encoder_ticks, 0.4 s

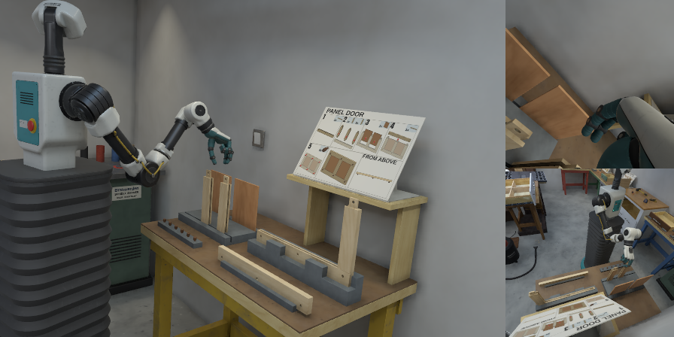R joints 37 -3 103 -25 -104 -3, 525 -284 310, -7 -25 -96, 97 -26 0, 39, tips 15 19 124, 24 74 125, 7 73 125, -10 40 66, -22 39 60. Torso joints 460. Base. Camera -765 -1358 607, 80 57 -19, 59 -81 8
2464,2011,3223,1764,863,2014,39,15,19,124,24,74,125,7,73,125,-10,40,66,-22,39,60,460,0,0,2048

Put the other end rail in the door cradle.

2464,2012,3225,1766,862,2014,39,16,19,124,24,73,125,7,73,125,-10,40,66,-21,39,59,460,12,58,2047
